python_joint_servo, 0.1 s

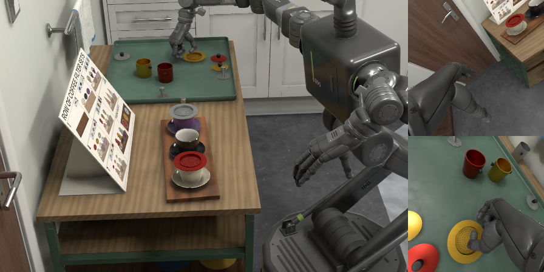R joints 97 94 -101 52 123 -75 -59, 300 -708 22, -29 10 -95, 93 25 -25, 16, tips 17 25 107, 17 69 108, 7 43 74, -10 40 66, -22 39 59. L joints 68 112 -37 120 114 -67 -4, 352 417 244, 0 0 -100, -94 34 0, 96, tips 15 12 123, 21 -106 124, 4 -106 125, -13 -107 122, -28 -104 102. Torso joints 177. Base. Camera 980 1368 1099, -28 -78 -56, -94 35 -2
right.servo_j([1.694, 1.638, -1.757, 0.908, 2.140, -1.317, -1.024])
right.gripper.move(0.016)
right.move_thumb(0.017, 0.025, 0.107)
right.move_index(0.017, 0.069, 0.108)
right.move_middle(0.007, 0.043, 0.074)
right.move_ring(-0.010, 0.040, 0.066)
right.move_little(-0.022, 0.039, 0.059)
left.servo_j([1.187, 1.947, -0.641, 2.093, 1.992, -1.169, -0.065])
left.gripper.move(0.096)
left.move_thumb(0.015, 0.012, 0.123)
left.move_index(0.021, -0.106, 0.124)
left.move_middle(0.004, -0.106, 0.125)
left.move_ring(-0.013, -0.107, 0.122)
left.move_little(-0.028, -0.104, 0.102)
torso.move(0.177)
base.move(0.000, 0.000, 0.000)

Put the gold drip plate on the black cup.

right.servo_j([1.668, 1.630, -1.790, 0.900, 2.187, -1.279, -1.051])
right.gripper.move(0.017)
right.move_little(-0.021, 0.039, 0.059)
